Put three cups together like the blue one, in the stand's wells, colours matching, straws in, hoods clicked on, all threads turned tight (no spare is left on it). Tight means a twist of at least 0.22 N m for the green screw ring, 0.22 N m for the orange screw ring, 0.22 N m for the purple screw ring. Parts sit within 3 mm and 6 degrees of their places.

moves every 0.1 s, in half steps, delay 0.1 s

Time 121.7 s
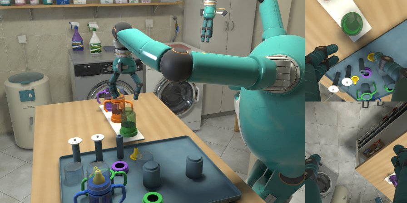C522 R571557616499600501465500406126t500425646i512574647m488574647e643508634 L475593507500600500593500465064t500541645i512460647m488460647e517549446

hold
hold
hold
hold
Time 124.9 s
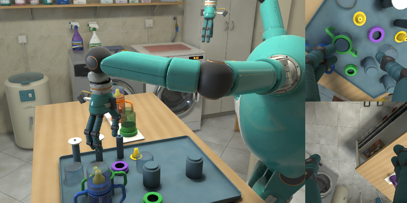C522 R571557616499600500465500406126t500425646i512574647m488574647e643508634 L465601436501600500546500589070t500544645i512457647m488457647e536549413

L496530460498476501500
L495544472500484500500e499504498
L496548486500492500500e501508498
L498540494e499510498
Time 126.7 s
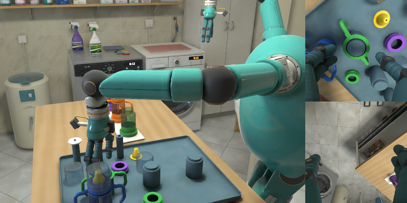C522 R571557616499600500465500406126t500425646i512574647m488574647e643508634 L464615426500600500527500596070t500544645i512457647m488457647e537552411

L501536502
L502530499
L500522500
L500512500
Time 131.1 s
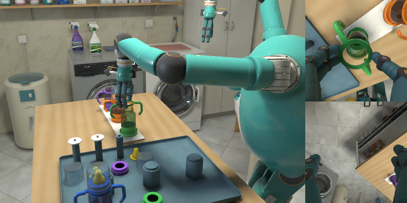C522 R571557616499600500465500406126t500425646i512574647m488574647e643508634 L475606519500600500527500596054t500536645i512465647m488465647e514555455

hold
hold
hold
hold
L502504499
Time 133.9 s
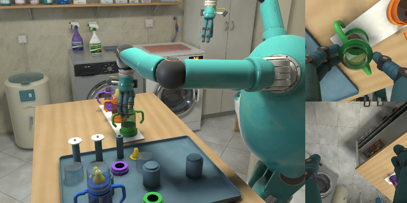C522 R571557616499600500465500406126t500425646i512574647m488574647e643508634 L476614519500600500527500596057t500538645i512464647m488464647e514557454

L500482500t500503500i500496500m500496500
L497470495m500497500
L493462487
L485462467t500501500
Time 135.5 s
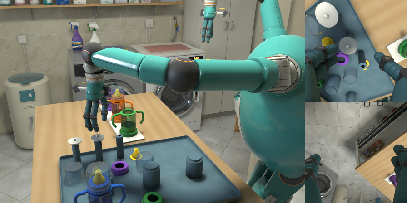C522 R571557616499600500465500406126t500425646i512574647m488574647e643508634 L454605472500600501527500596065t500542645i512460647m488459647e520553436

hold
hold
hold
L502516499t500495500i500505500m500505500
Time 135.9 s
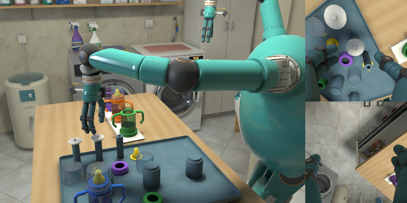C522 R571557616499600500465500406126t500425646i512574647m488574647e643508634 L453605469500600500527500596065t500542645i512460647m488459647e520553436

L503530497
L503538497t500495500i500505500m500505500
L500536500t500496500
L500530500t500499500i500501500m500501500
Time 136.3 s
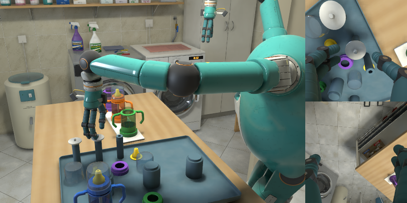C522 R571557616499600500465500406126t500425646i512574647m488574647e643508634 L453611469500600500527500596056t500537645i512464647m488464647e520556435

L500522500
hold
L500504500
hold
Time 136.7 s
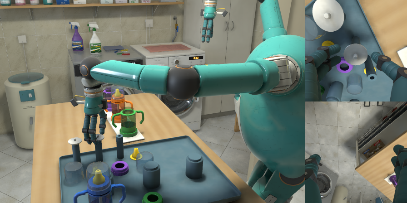C522 R571557616499600500465500406126t500425646i512574647m488574647e643508634 L453615469500600500527500596055t500536645i512465647m488464647e520558434

hold
Lt500492500i500508500m500508500
L500502500t500498500i500502500m500502500
Lt500494499i500505499m500505499
Lt500495500i500505500m500505500
hold
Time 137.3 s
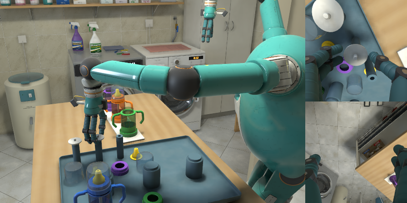C522 R571557616499600500465500406126t500425646i512574647m488574647e643508634 L453615469500600500527500596045t500531645i512469646m488469646e520558434

Lt500496500i500504500m500504500
Lt500499500i500501500m500501500
L500496500t500495499i500503499m500504499
L500476500t500490497i500506498m500507498
L500452500t500489497i500508498m500508498
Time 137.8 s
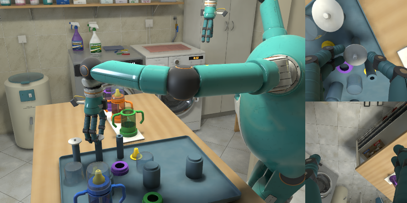C522 R571557616499600500465500406126t500425646i512574647m488574647e643508634 L453615469500600500527500596039t500528646i512472647m488472647e520558434

L502426499t500489497i500508498m500509498
L501406502
L501396502
L501398502
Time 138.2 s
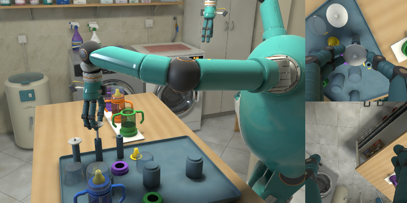C522 R571557616499600500465500406126t500425646i512574647m488574647e643508634 L453600469499600500527500596037t500527645i512473646m488473646e520552436

L498408509
L495422522
L493446552
L492470581
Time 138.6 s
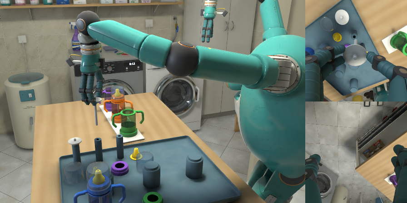C522 R571557616499600500465500406126t500425646i512574647m488574647e643508634 L453580471500600501528500596036t500527645i512473646m488473646e519543443

L497482598
L504486602
L521486602
L536486596
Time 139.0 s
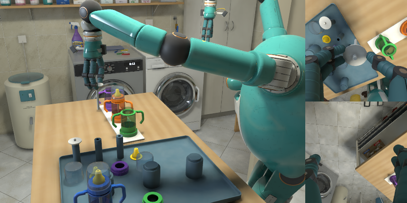C522 R571557616499600500465500406126t500425646i512574647m488574647e643508634 L453574491500600500528500596036t500527645i512473646m488473646e516540459

L554486585e505478509
L568488577e508474492
L575494563e508476483
L572506551e504486484
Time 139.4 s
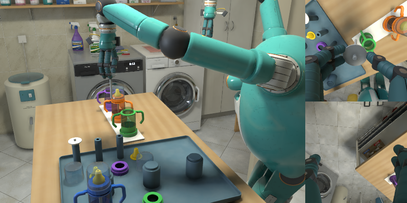C522 R571557616499600500465500406126t500425646i512574647m488574647e643508634 L464571510499600500527500596036t500527645i512473646m488473646e517536462

L552530534e501502481
L528558519
L510584508
L502600501
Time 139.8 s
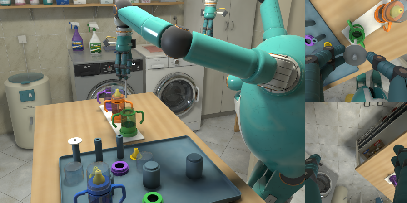C522 R571557616499600500465500406126t500425646i512574647m488574647e643508634 L476580519500600500528500596036t500527645i512473646m488473646e517538457

L499604498
L500596500500500500500
L500574500
L500550500
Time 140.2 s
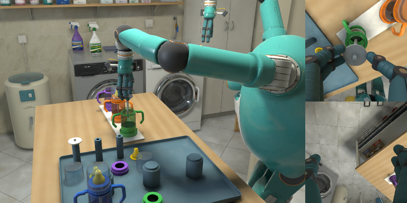C522 R571557616499600500465500406126t500425646i512574647m488574647e643508634 L476599519500600500527500596036t500527645i512473646m488473646e515546455

L500526500
hold
hold
hold
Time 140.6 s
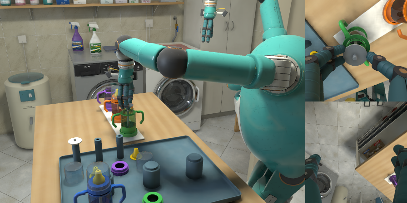C522 R571557616499600500465500406126t500425646i512574647m488574647e643508634 L476606519500600500527500596036t500527645i512473646m488473646e515549454

L501506502
L499514502
L499516502
L500512500
L500508500
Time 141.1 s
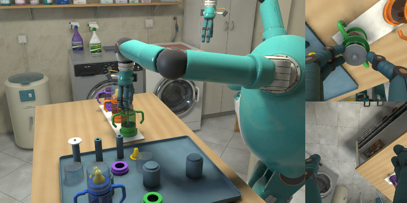C522 R571557616499600500465500406126t500425646i512574647m488574647e643508634 L476608519500600500527500596036t500527645i512473646m488473646e515550455

L499504498
L500502500
hold
hold
L500502500t500495499i500504500m500505499
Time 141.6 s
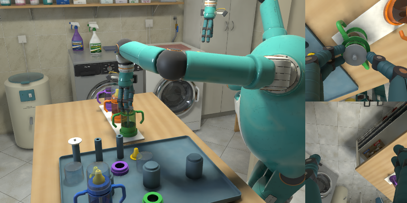C522 R571557616499600500465500406126t500425646i512574647m488574647e643508634 L476610519500600500527500596036t500527645i512473646m488473646e515551455

Lt500501500i500501500m500501500
L500502500t500502500i500499500m500498500
Lt500503500i500497500m500497500
L500498500t500503500i500496500m500496500
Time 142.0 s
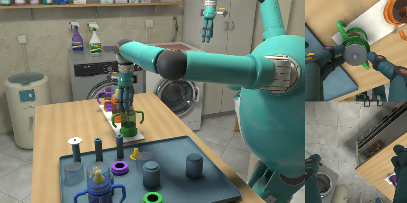C522 R571557616499600500465500406126t500425646i512574647m488574647e643508634 L476610519500600500527500596039t500528645i512473646m488472646e515551455

L500494500t500503500i500496500m500496500
L500486500t500503500m500498500
L501480498t500503500i500498500m500499500
L504478482500504500500m500499500
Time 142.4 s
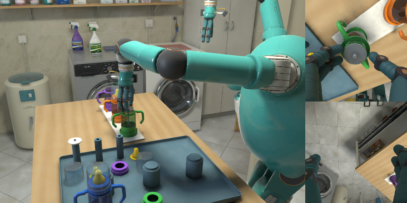C522 R571557616499600500465500406126t500425646i512574647m488574647e643508634 L476608519500600500527500596046t500532645i512469646m488468646e515550455

L509482463500508500500i500499500
L515492438500514500500
L520504418500520500500
L521518408499522498500
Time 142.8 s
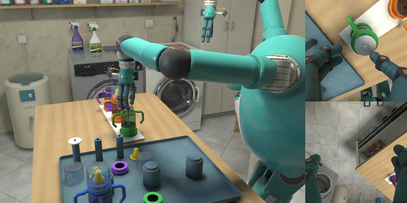C522 R571557616499600500465500406126t500425646i512574647m488574647e643508634 L478605511499600500533500594049t500534645i512468646m488467646e517548447

L523526407499520498500
L523530409499520498500
L522532411500520500500
L520540420500518500500e541496437
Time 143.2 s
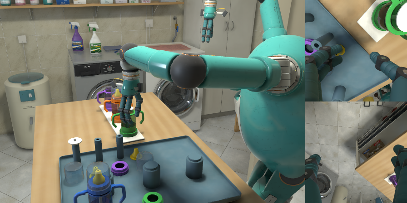C522 R571557616499600500465500406126t500425646i512574647m488574647e643508634 L482610491500600500548500588049t500534645i512468646m488467646e524549429

L515546434499516498500
L510544454499510498500
L505536474500506500500
L503520489
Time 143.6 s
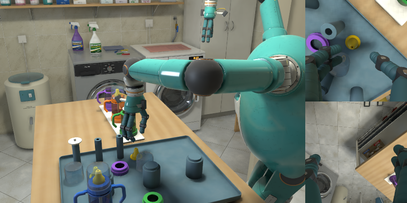C522 R571557616499600500465500406126t500425646i512574647m488574647e643508634 L486619477500600500557500582049t500534645i512468646m488467646e532549418

hold
hold
hold
L496516501t500492500i500508500m500508500
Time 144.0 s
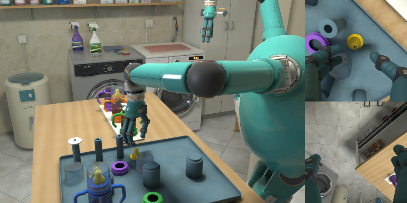C522 R571557616499600500465500406126t500425646i512574647m488574647e643508634 L486622475500600500559500581049t500534645i512468646m488467646e532550417

L496532501t500488500i500512500m500512500
L498538501t500488500i500512500m500512500
L498534501t500498500i500502500m500502500
L500530500t500494498i500504499m500504499
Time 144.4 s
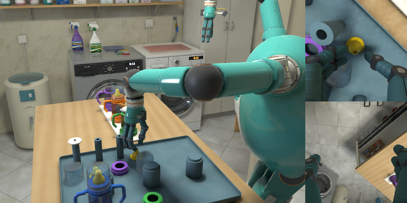C522 R571557616499600500465500406126t500425646i512574647m488574647e643508634 L486628475500600500559500581027t500522645i512478646m488478646e531552418

L500522500t500499500i500501500m500501500
Lt500495499i500504499m500504499
L500504500t500493499i500506499m500506499
L500500500t500501500i500500501m500500501
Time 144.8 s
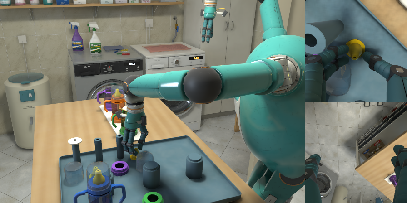C522 R571557616499600500465500406126t500425646i512574647m488574647e643508634 L486632475500600500559500581022t500519644i512480646m488480646e531554418

Lt500498500i500502500m500502500
Lt500499501i500502501m500502501
L500500500t500498501i500504500m500504500
Lt500497501i500504500m500504500
Lt500496500i500505500m500504500
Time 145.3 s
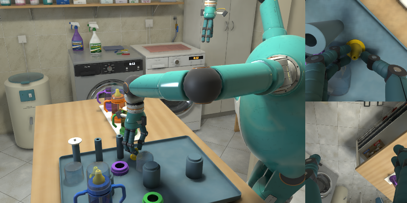C522 R571557616499600500465500406126t500425646i512574647m488574647e643508634 L486632475500600500559500581016t500516645i512484646m488484646e531554418

Lt500496500i500504500m500504500
Lt500496500i500504500m500504500
Lt500496500i500505500m500504500
Lt500501500i500505500m500499500
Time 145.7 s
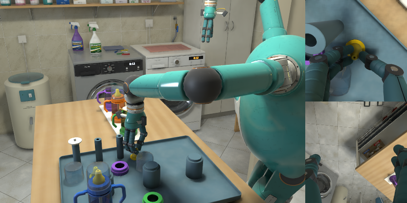C522 R571557616499600500465500406126t500425646i512574647m488574647e643508634 L486632475500600500559500581008t500513645i512488646m488488646e531554418

Lt500498499i500502499m500502499
Lt500494497i500503498m500504498
L500498500t500495498i500500499m500502499
L500480500i500501499
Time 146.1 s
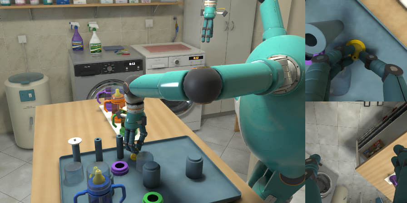C522 R571557616499600500465500406126t500425646i512574647m488574647e643508634 L486632475500600500559500581006t500512645i512490647m488489646e531554418

L499456504500498500500i500502499m500502500
L496432516500494500500i500503499m500503499
L492420533500490500500
L487422553500482500500t500496499
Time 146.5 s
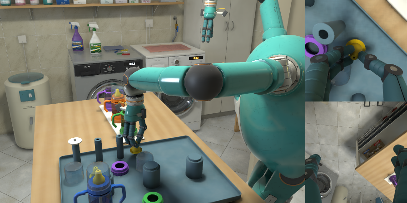C522 R571557616499600500465500406126t500425646i512574647m488574647e643508634 L485623477500600500557500582006t500511645i512489646m488488646e531551418

L484432571499476498500i500503499e467480554
L482438581499474498500i500504499m500503499
L483442583500472500500m500504499
L481448586501470502500t500495498
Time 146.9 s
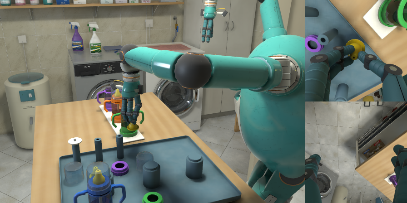C522 R571557616499600500465500406126t500425646i512574647m488574647e643508634 L482607491500600500543500590005t500511645i512489646m488488646e525547429

L479450586501470502500
L479456586500472500500i500505498
L482460579498474501500
L487470561498478501500
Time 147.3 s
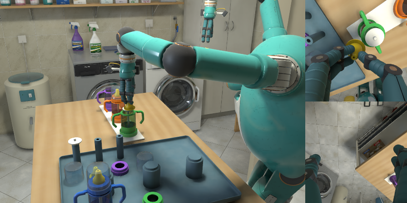C522 R571557616499600500465500406126t500425646i512574647m488574647e643508634 L478596509500600500522500598005t500511645i512489647m488489646e518544446

L490478542501486502500m500504499
L495490520501492502500t500494498
hold
Li500505498
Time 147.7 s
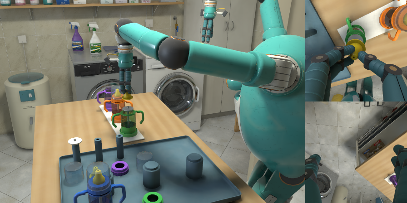C522 R571557616499600500465500406126t500425646i512574647m488574647e643508634 L476591519500600500510500599005t500511645i512490647m488489647e516543456

Lm500505498
L500502500
L501514502494500500500
L499526504488500501500
L499530504
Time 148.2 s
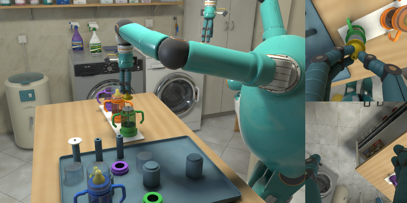C522 R571557616499600500465500406126t500425646i512574647m488574647e643508634 L476593519500600498510502599004t500511645i512490647m488489646e516543457

L501526502
L501522498
L499514498
L500506500
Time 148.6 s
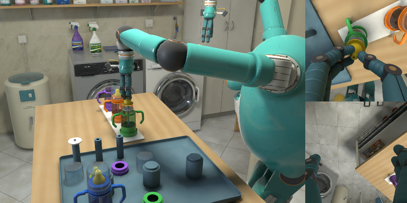C522 R571557616499600500465500406126t500425646i512574647m488574647e643508634 L476598520499600494510506599004t500511645i512490647m488489646e515545459

L501502502
hold
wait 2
L499502498
L499504498
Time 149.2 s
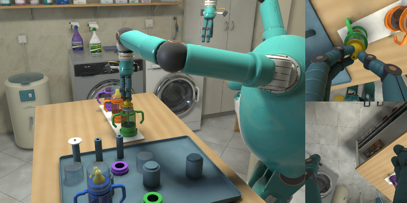C522 R571557616499600500465500406126t500425646i512574647m488574647e643508634 L476599520499600494510506599004t500511645i512490647m488489646e515546459

L499506498
L500510500
L500512500
L500512500
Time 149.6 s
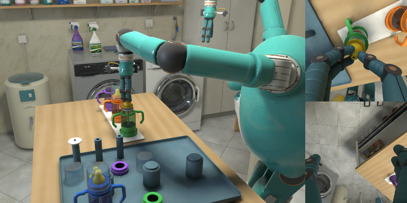C522 R571557616499600500465500406126t500425646i512574647m488574647e643508634 L476601519499600494510506599004t500511645i512490647m488489646e515546458

hold
L500502500
hold
hold
L500502500t500497499i500503499m500502499
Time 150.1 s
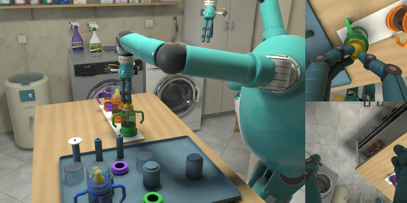C522 R571557616499600500465500406126t500425646i512574647m488574647e643508634 L476602519499600494510506599004t500511645i512490647m488489646e515547458

Lt500499500i500501500m500501500
Lt500501500i500499500m500499500
Lt500503500i500497500m500497500
L500496500t500504500i500496500m500496500
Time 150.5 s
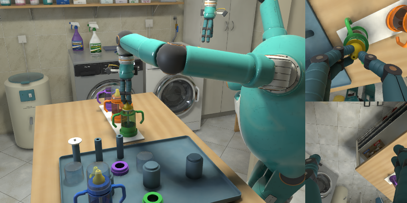C522 R571557616499600500465500406126t500425646i512574647m488574647e643508634 L476603519499600494510506599006t500512646i512489647m488488647e515547458

L500492500t500508500i500492500m500492500
L500486500t500515500i500485500m500485500
L501482498t500521500i500479500m500479500
L511484480498494501500t500523500i500477500m500477500
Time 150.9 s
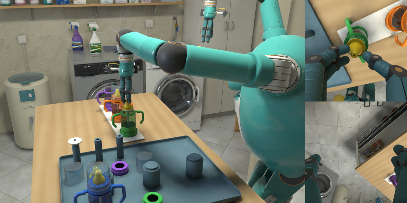C522 R571557616499600500465500406126t500425646i512574647m488574647e643508634 L476600519499600494510506599029t500523646i512478647m488477647e515546458

L524490458500484500500m500484500
L538496434502474499500e519486425
L548504417502468499500e529488405
L550514408500466500500e536492401
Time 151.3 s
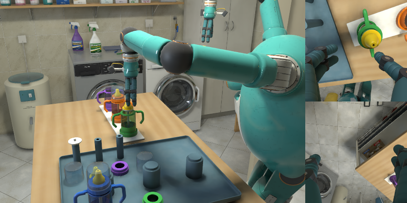C522 R571557616499600500465500406126t500425646i512574647m488574647e643508634 L482598509500600495495505600066t500542646i512459647m488459647e517544448

L550524406500466500500
L546522407502464499500
L541524406502464499500
L537524405502466499500
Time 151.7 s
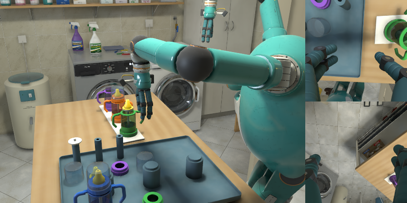C522 R571557616499600500465500406126t500425646i512574647m488574647e643508634 L493603488501600496469504595068t500543646i512458647m488458647e527543427

L533524404502466499500
L526524402500464500500
L521526401500464500500
L519526400500466500500
